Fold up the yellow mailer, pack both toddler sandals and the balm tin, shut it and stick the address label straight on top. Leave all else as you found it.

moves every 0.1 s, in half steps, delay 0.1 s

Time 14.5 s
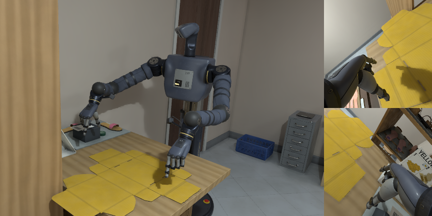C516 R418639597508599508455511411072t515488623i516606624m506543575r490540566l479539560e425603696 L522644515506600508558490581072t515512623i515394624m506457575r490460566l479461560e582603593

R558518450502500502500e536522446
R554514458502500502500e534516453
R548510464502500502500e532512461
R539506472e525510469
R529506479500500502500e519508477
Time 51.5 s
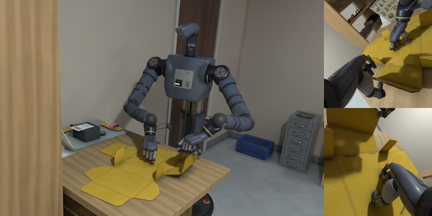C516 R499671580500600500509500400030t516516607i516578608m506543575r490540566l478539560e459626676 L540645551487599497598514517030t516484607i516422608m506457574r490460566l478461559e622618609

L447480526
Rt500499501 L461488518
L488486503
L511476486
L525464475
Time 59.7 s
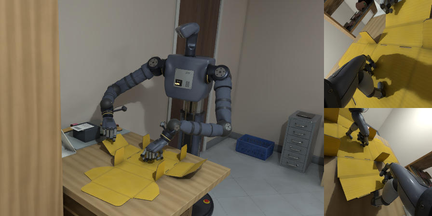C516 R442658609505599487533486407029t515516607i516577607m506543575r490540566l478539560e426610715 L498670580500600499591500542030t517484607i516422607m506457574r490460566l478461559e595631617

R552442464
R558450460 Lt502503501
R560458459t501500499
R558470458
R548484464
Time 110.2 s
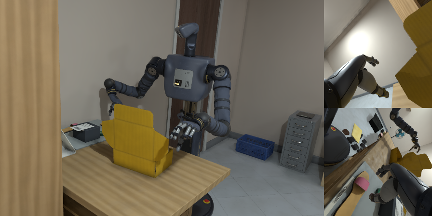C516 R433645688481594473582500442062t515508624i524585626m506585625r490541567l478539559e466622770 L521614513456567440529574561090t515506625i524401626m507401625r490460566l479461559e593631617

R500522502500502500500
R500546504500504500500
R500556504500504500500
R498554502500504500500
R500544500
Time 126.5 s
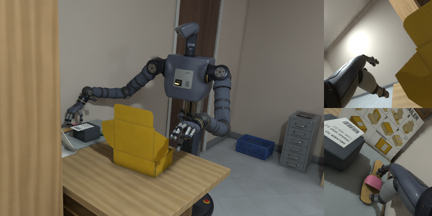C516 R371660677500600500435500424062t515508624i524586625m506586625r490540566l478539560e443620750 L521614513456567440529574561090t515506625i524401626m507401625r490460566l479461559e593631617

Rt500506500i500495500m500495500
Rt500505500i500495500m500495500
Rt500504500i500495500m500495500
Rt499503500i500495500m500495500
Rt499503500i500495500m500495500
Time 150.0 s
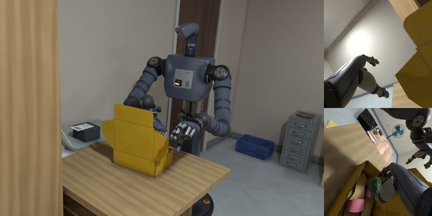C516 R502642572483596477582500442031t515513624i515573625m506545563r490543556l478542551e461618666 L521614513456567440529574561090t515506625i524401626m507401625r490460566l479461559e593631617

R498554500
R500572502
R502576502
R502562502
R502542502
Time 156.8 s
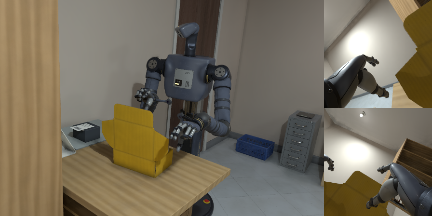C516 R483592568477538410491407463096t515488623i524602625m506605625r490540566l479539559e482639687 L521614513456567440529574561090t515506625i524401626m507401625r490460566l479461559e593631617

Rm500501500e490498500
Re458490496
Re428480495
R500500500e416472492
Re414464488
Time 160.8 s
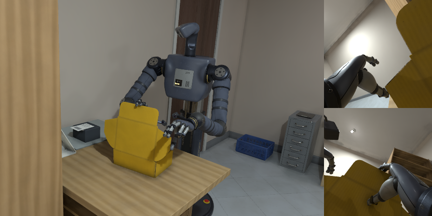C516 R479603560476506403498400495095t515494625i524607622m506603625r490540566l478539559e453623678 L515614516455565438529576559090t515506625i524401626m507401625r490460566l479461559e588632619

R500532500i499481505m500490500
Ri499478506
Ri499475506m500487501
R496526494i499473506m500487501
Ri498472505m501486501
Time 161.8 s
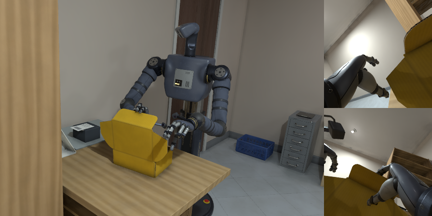C516 R480607560476506403498400494081t515494625i523586627m507593626r490540566l478539559e454624679 L515614516455565439529576559090t515506625i524401626m507401625r490460566l479461559e588632619

Ri500501500
Ri500502500
Ri500503500
Ri501502500
Ri501501500
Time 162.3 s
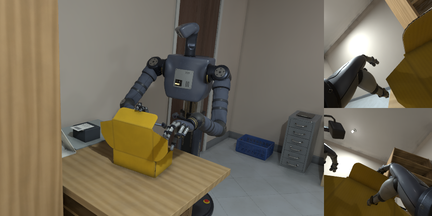C516 R480607560476506403498400494088t515494625i523596626m506599626r490540566l478539559e454624679 L515614516455565439529576559090t515506625i524401626m507401625r490460566l479461559e588632619

hold
Ri500498500
hold
R502504500500500502500
R506506504496500502500
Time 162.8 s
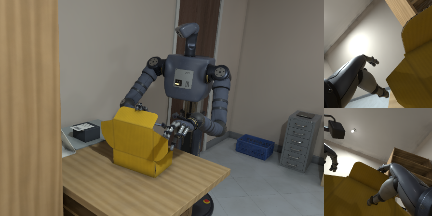C516 R479607560476507403498400494090t515494625i524600625m506599626r490540566l478539559e454624679 L515614516455565439529576559090t515506625i524401626m507401625r490460566l479461559e588632619

R510518510
R513538519504500500500i500495501
R513550523514500497500
R511554521524500495500
R507552514530500493500i500493502e495512528
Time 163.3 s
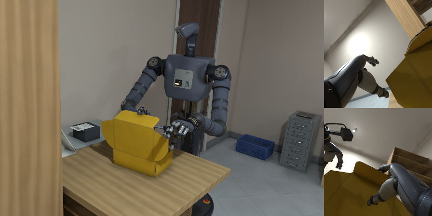C516 R482615565476511403497401490091t515494625i524601625m506600626r490540566l478539559e454627682 L515614516455565439529576559090t515506625i524401626m507401625r490460566l479461559e588632619

R502546508532500491500i500493502
R498538502532500491500m501499500
R498530500528500493500i500495501
R501514512522500495500
R506494536i500497500
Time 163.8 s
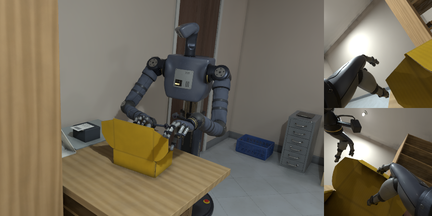C516 R483626567478538410491408463090t515494625i524597626m507601625r490540566l478539559e454629688 L515614516455565439529576559090t515506625i524401626m507401625r490460566l479461559e588632619

R498476554i500498500m500498500
R479466561
R465460559i500499500e454482548
R462464548i500501500m499500500e454476542
R471474531i500503500
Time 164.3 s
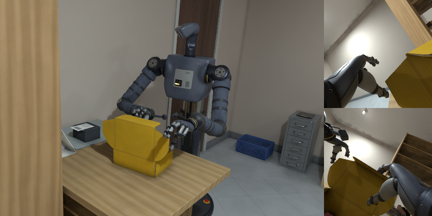C516 R479619581478541411490409460088t515494625i524595626m507600625r490540566l478539559e446628699 L515614516455565439529576559090t515506625i524401626m507401625r490460566l479461559e588632619

R487488511i500503500
hold
R500500500
R500500500
R486496503502502498500 L500500504498500500500
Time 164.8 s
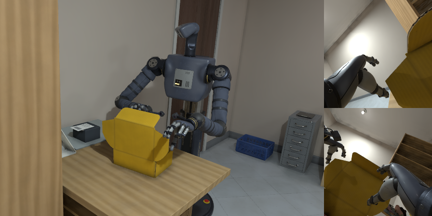C516 R476616584478541411490409460090t515494625i524599626m506599625r490540566l478539559e442626703 L515614516455565439529576559090t515506625i524401626m507401625r490460566l479461559e588632619

R466490507504504496500 L504498508496500502500
R442486509508508494500 L504498506496500504500
R421482513512510491500e459464520
R409480514513510489500e455456522
R405482514512512491500e457456526 L500500500
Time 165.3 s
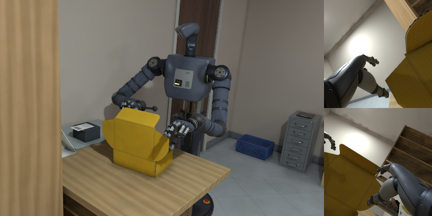C516 R460612587475549416482413455090t515494625i524599626m506599625r490540566l478539559e436621707 L515614517454563437527578557090t515506625i524401626m507401625r490460566l479461559e588633620

R407486514512512491500e461454524
R409484510512512491500
R416486496512510491500
R427492477510508492500
R444502460506506494500
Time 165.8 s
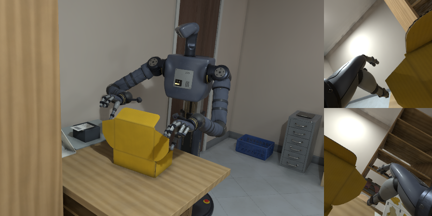C516 R435609588472560425469421447090t515494625i524599626m506599625r490540566l478539559e426609712 L515614517454563437527578557090t515506625i524401626m507401625r490460566l479461559e588633620

R460510448504504498500e504496458
R472512443502502500500e508500452 L500500500
R478512443e512504452
R482514447e514506455
R484512451
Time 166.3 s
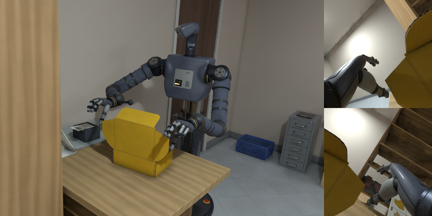C516 R426612575472563428467423446090t515494625i524599626m506599625r490540566l478539559e427608701 L515614517454563437527577557090t515506625i524401626m507401625r490460566l479461559e588633620

R489508466
R497502486
hold
hold
hold
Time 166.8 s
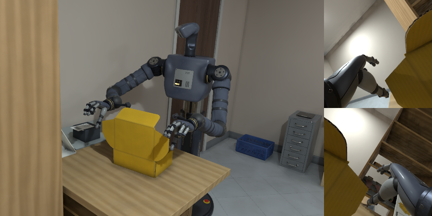C516 R424614567471563428467423446090t515494625i524599626m506599625r490540566l478539559e429608694 L515614517454563437527577557090t515506625i524401626m507401625r490460566l479461559e588633620

hold
R508504490 L492504498
R515508485 L484508499
R515506487 L484506503
R514502493 L488502507
R512500499 L492500510
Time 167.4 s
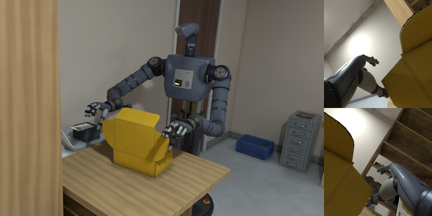C516 R426615565471563428467423446090t515494625i524599626m506599625r490540566l478539559e431610692 L513615517454563437527577557090t515506625i524401626m507401625r490460566l479461559e586633621

R512500501 L496498510
R510500502 L496500510
R512500505 L497500512t502500500
R512498509 L499498516500500500500t504500500
R513498513t504499500 L499498520e508506508
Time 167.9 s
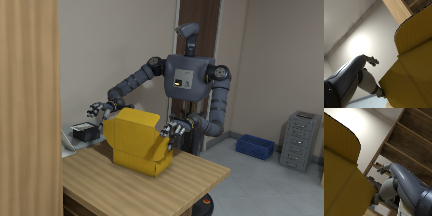C516 R429615565471563428467423446089t512495625i524599626m506599625r490540566l478539559e432610692 L512615519454563437528578557090t511506624i524401626m507401625r490460566l479461559e585634623

R517498517t505499499 L501498522t506500500e514506511
R521498517t507499499 L505500526t508500500e513508513
R525498517 L505500532e517510517
R529498517t508499500 L500500536t509501500e517510517
R533498515t509499501 L496498536t510501501e515510513
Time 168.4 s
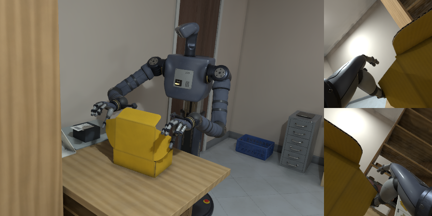C516 R432614570471563428467423446089t511495623i524599626m506599625r490540566l478539559e431611695 L513615525454563437528578556089t511505624i524401626m507401625r490460566l479461559e590636625

R535498514t509499501 L495498534t510501501e513508513
R536500508t508499501 L491500532t509501501e503508516
R534500505t507499500 L491502530t507500500e501508516
R522502503 L491502518
Rt504500500
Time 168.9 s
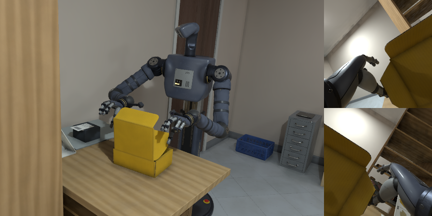C516 R441614574471563428467423446090t517494624i524599626m506599625r490540566l478539559e432613696 L512614534454563437528578556091t518506625i524401626m507401625r490460566l479461559e594638628

Rt502500500 Lt502500500
Rt501500500 Lt501500500
R502500496500500498500t501500500 L496502502502502500500t500500499
R504498492510494498500t499500500 L484498503506510490500t499500500
R511496486522486499500 L472494505513518483500
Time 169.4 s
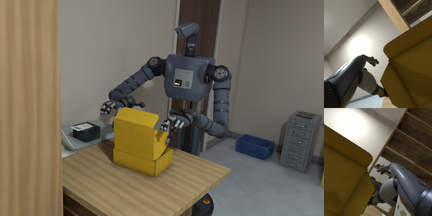C516 R442614574472563428467423446090t518494624i524599626m506599625r490540566l478539559e432614696 L512614535454563438528577557090t518505624i524401626m507401625r490460566l479461559e594638628

R517496487524484499500 L472494507513518481500t500501500
R519494489518484499500t501500500e479458485 L478496511511516484500
R518496491514486499500t501501500 L479498513509514488500
R517498489510488498500 L481500511506512492500t501499501
R519502489506488496500t501501501 L486504509504512496500t501498501
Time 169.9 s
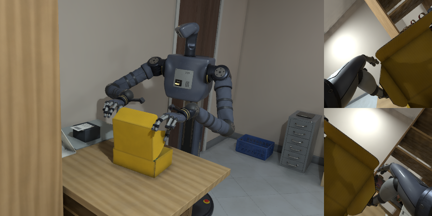C516 R446614571481576437475435428091t515493624i524599626m506599625r490540566l478539559e427603692 L505614537456576452549565558091t515507624i524401626m507401625r490460566l479461559e598629614

R516504491502490496500t501501501 L488506509502510500500
R514510493498494498500 L488510509502506504500
R512514497494498496500 L490514508502502506500t501498500
R510518498488504491500t501503501m500498500 L494518508501496512500
R510516500484510489500t501508501i499497500m500496500r500500498l500500498 L496516510501490518500t502498500i500501500
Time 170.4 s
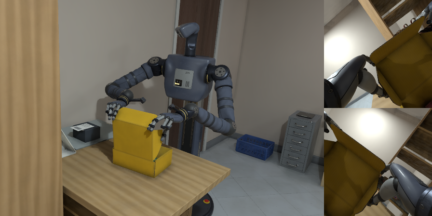C516 R451615569488577437479436426091t515493625i524599626m506599625r490540566l478539559e428604691 L501616540452576457553564556091t515506624i524400625m507401625r490460566l479461559e599628613

R512512503482514489500t501510502i499496501m500495500r500500497l501500497 L495512512501488520500
R512510505482514491500 L496512510501488520500
R513510515482506497500t502505501m500498500r500500497l501501497 L503512516493492518500
R515510525480500505500t502501500i500496500r500500497 L513512525485498515500t503500500i500502500
R519514533476498509500t502499499i500496500m500501500l500500498e522542543 L519514531481502515500t503501501i500503501
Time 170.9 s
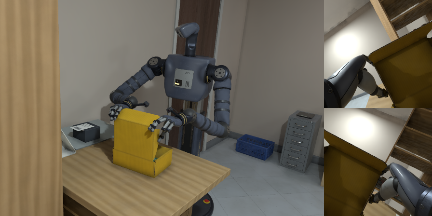C516 R454617570488567426468427439082t513500626i523600626m506594625r490540563l479540556e435616694 L501618543443566452536573558089t514504624i524399625m507401625r490460566l479461559e595637626

R521518535474498509500t502498499i500498500r500501498l500500499 L521516533479504517500
R519520533474498509500t503497499m500502500r500501500 L521516533477504519500t504502500
R519522531474498511500t503497500r500501501l500500501 L519520533477502517500i499504501
R519524531474496511500t503497500r500500502l500500502 L519524533479502517500t503502500i499503501m500502501
R519526531476496511500m500501500r500500502 L519526531477504517500t501497501i499504501m500504501r500500498l500500499
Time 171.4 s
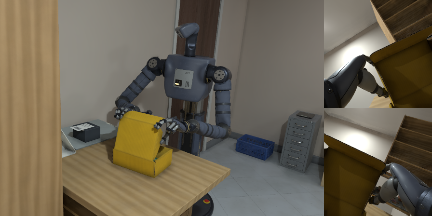C516 R459621579485546412477412458084t512499625i524599625m506596625r490541561l479540555e444628707 L505621552432546442525588541091t515506625i524399625m507401625r490460566l479461559e601643641

R517530527475498513500t503498500i500499500r500499502l500500502e523518525 L517530529477502517500t501495501r500500497l501500497
R515532523475498513500 L517534529477502517500t501494501i500504501m500503500
R513534523476498511500r500500502 L515536527477502515500r500500497l501499497
R513532521476498511500l501499501 L513534521479502513500t502498501r500500497l500500498
R509520512484498507500 L509522512488500509500t502501501i500503501m500499500r500500497l500499498
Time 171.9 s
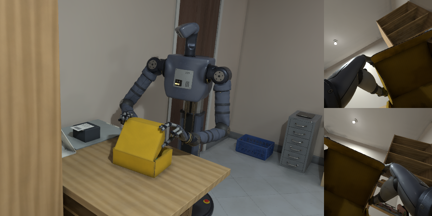C516 R463627586483522404488403480086t513497625i524599625m506597625r491540564l478540557e449633713 L510627560426521436511597519085t513502625i524400625m507405626r490460563l479461556e602645652

Rt502499500 L502510502496500504500t502502500r500499498
L500504498t502503500m500498500r500499500l500499500
Lt502500500m499500500l500500501
Lt502497501i499505501m500501500r499499499l500500499
R500498502 L500502498502500498500t502494501i499506501m500503500r499499498
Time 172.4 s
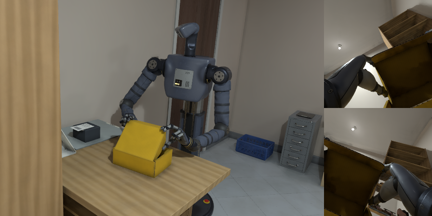C516 R464630588484515402492401487087t513496625i524599625m506597625r491541565l479539558e449632712 L511630562425514436507599513087t513504625i525399626m507404626r490459561l479460555e602646653

R497484520 L502502500506506494500t502494501r500500497l500499498
R496472540504500500500m500502500l500500501 L506504504509512488500r500499497l500499498
R510478550512502499500t503499500i500501500m500503500r499500502 L508504506511514486500t502500500i499504501m500499500
R528490553522506495500 L508504506513516487500t502503500i499503501
R538502550528508495500l500500501 L508504506513516487500t502505499i499502500m500498499r500500501l501501501
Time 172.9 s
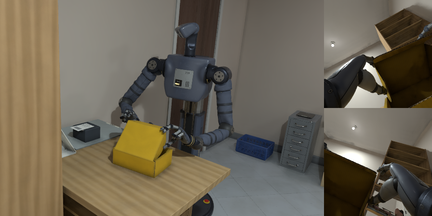C516 R464626595483519403491402482088t514495625i524599625m506598625r490541565l479539559e447631721 L512630563422523442515597518080t513498626i524401626m506407626r490458557l478459552e610644650

R544508544530506497500t500499500 L508504504511514486500t502505499i500502500m500498500r500501502l501501502
R544510540530506495500 L508504504511514486500i500501500r500501503l501501503
R542512540530508495500 L506504506511516486500r500501503l500501503
R546514536532508495500e518508511 L506502508511516486500t502502500m500499500r500501503
R549514526532508495500 L506502508511514486500l500500502
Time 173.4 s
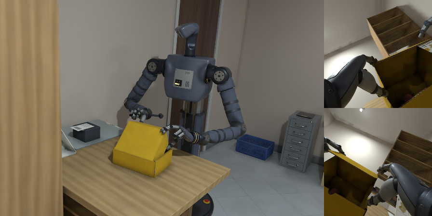C516 R476629608479547414485412456091t515494625i524600625m506600625r490541566l479539560e454635733 L514632565418539458530592525088t514505625i524399625m506404626r490459560l479460555e624636638

R550512508532508493500 L504502508511514484500i500502501m500497500r500501505l500501504
R498500498498500500500 L500500500500500500500l501501503
Lr500500502l500500502
L496500500i500503501r500500501
hold
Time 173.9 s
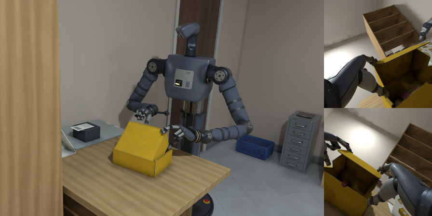C516 R481631611477557421482418446091t515494625i524600625m506600625r490541566l479539560e457636733 L515632567418545464536589528091t515506625i524398625m507401626r490460566l479461559e629632633

R500500498 Li500503500
R502500498502500500500
R531506485520506495500e518516455 L504502506505506488500i500503500
R576516463545512486500e561540395 L507502516513514471500
R588516454551510486500 L515506517515514467500
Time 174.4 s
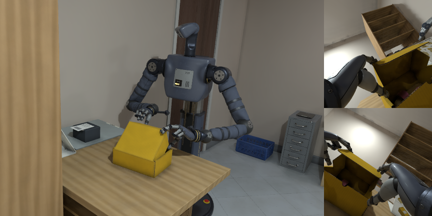C516 R483631611477562425479421442091t515494625i524600625m506600625r490541566l479539560e459638729 L514632567419548466540587528090t515506625i523401625m507401626r490460566l478461559e631629630

R568510461536504490500 L518508511513510473500
R533504479520502493500 L508504508507504484500
R508500494
Rm501499500 L498500504500502498500
hold
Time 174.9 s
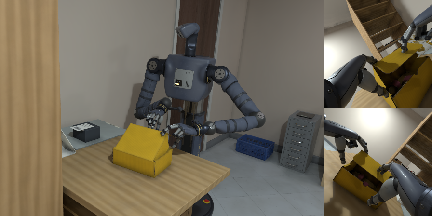C516 R498635604479582447470443424091t515494625i524600625m506600625r490541566l479539560e474644709 L517634571429566477558575532090t515506625i523401625m507401626r490460566l478461559e639615618

R500500500
Li500503501
R496510498 L500500502
R492524492 L500502504500500498500
R491534488m499500500 L502504506502500496500
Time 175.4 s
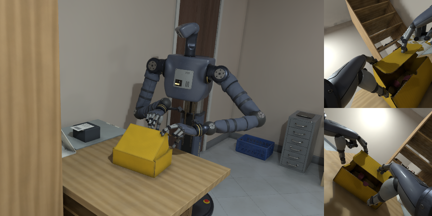C516 R498635604479582447470443424091t515494625i524600625m507599625r490541566l479539560e473643709 L517634571429566477559574532090t515506625i524401625m507401626r490460566l478461559e640614618

R491538486 L504506506502500496500
R492536490 L504510506502500494500
R494534498m499501501e494500508 L506514508504500492500i500500501
R498532502e494500510 L508516510506500490500i500499500
R504532504e501500514 L509518512507500488500
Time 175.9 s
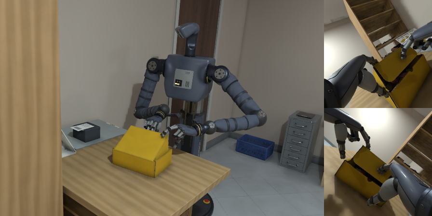C516 R496645601479582447470443424090t515494625i524600625m506599625r490541566l479539560e472644712 L518636573432570479562570534090t515506625i523401626m507401626r490460566l478461559e641612617

R506532506e503500514 L509518512505500488500
R504528506 L509516512505500488500
R505512514502500500500 L508514510503498488500i501502500
R509490528506500498500 L504514510501496484500
R498470540504500498500 L503520512499494480500
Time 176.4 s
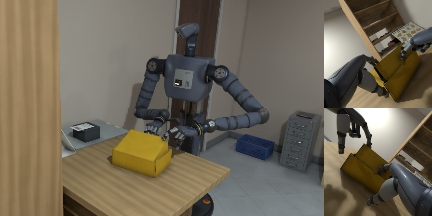C516 R497652603479582447470443424091t515494625i524600625m506600626r490541566l479539560e473644716 L521641576439577482569562537091t515506625i523399625m507400626r490460566l478461559e643608615

R480458547498500500500 L505522512499492478500i500504501
R466456551494500502500 L505524512497492480500
R458456552494500502500m500499500e454482544 L504528510497494482500
R454460548e448476544 L502526508497494482500i500504501
R448466544e450470544 L500520504495494482500i500504501
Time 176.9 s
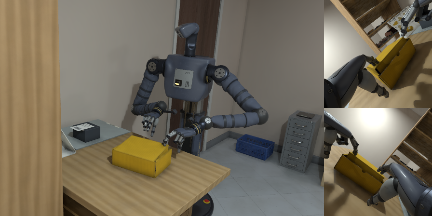C516 R491641616479581446470442424091t515494625i524600625m506600626r490541566l479539560e465641726 L523648579457587477577549542091t515506625i524400625m506400625r490460566l478461559e641609614

R452474538e454470540 L500518504497496488500
R463480530e463474530 L500518504
R477486517 L500514502500500498500
hold
hold
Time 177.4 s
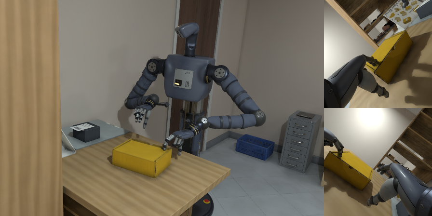C516 R480634626479581445470442424091t515494625i524600625m506599626r490541566l479539560e454634735 L523652580466590474579543543090t515506625i524401625m506400625r490460566l478461559e638612614

Lm500501500
hold
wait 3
R498502500
Lm500502500
hold
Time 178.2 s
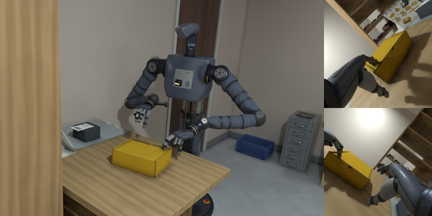C516 R479634626479581446470442425091t515494625i524600625m506599626r490541566l479539560e454634735 L523652580466590473579543543091t515506625i524401625m506400625r490460566l478461559e638612614

hold
R480494497498514506500t500505500i499493501m500495500 L500478500
R460490496498528510500t500511500i499487501m500489500 L500454498i500502500
R452486500498532510500t500511500i500488500m500489500 L500440490502504496500i500499500m500499500
R448484502497534512500t500510499i500491499m500489499 L499440484502506492500m500499500
R446484500497534512500t500510499i500491499m500488499e521514473 L499442476505510488500i500498500
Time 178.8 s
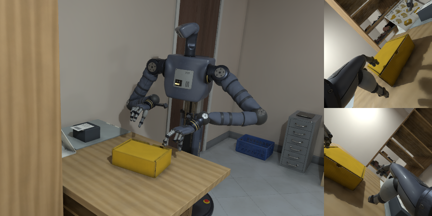C516 R473633625468579448463439430075t515501625i523590626m506592626r490541566l479539560e458637733 L523646579466591474580542543089t515506625i524403626m506402625r490460566l478461559e639607611

R446486498497534512500t500511500i500488500m500488500e517514469 L501448470507514484500
R446486496497534512500t500512500i500488500m501488500e518514465 L503448466509518484500
R448488496497534512500t500511500i500489500m501489500e518512463 L501448470509518482500
R448486498497534512500t500509500i500495500m500495500e516508463 L501448466509518482500
R448486500497534512500t500502500i500496500m500496500e514506463 L502450464509518482500
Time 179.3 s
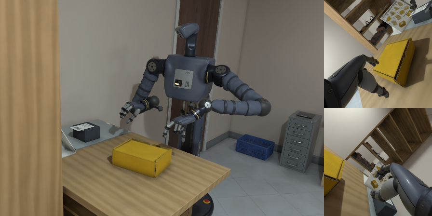C516 R457628625445573460450433446041t515518624i524573625m506574625r490541566l479539560e464641725 L524631572476596483589529534090t515506625i524401626m506401625r490460566l478461559e636591599

R448488498497534512500t500502500e512506460 L502450462509518480500
R448490494497534512500r500500499e510504456 L500452464509518480500
R448490494497534512500t500508498i500496499m500496498r500500498l500500498e506500456 L500450464509518482500
R448488496497534512500t500502500i500499500m500499500r500499500l501500500e502498456 L499450466509518482500
R448490496497534512500t500506499i500497499m500497499r500500499l500500499 L499456470509518482500
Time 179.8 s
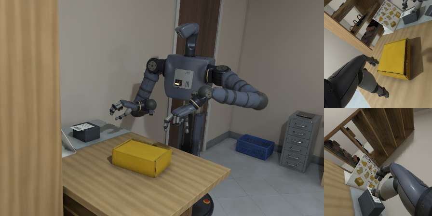C516 R440624625426564482443425468027t515525624i524567625m507567625r490541566l479539559e467642713 L525616561493600495598508518090t515506625i524401626m506401625r490460566l478461559e627582591

R448492494497534512500t500498501i500502501m500502501r500500501l500500501 L499462472507514484500
R450494492497534512500 L499478482504508492500
R450496490497534512500
R450496488497532512500i500501500 L502500500
R447494486495532512500
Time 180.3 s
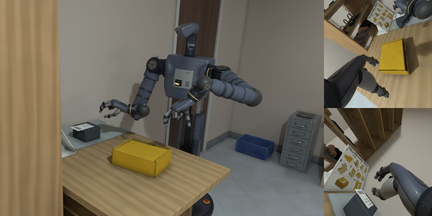C516 R427622624417556504444418487026t515526624i524568626m507568625r490540566l478539559e467640700 L525608556503600501600497507090t515506625i524401626m506401625r490460566l478461559e618577587

R447496486496534510500
R448496488498534510500
R448496490497532512500
R446496488497532512500
R447494486498534510500
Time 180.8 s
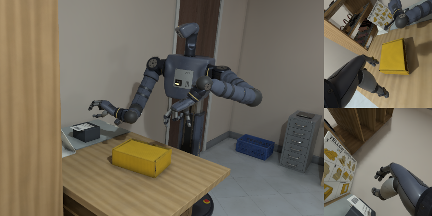C516 R411621621417546532454412509027t515526624i524568625m507568625r490540566l478539560e466633683 L525608556503600501600497507090t515506625i524401626m506401625r490460566l478461559e618577587

R449496484498532510500
R451498486498530510500
R454498488498528508500
R470496493498518506500
hold
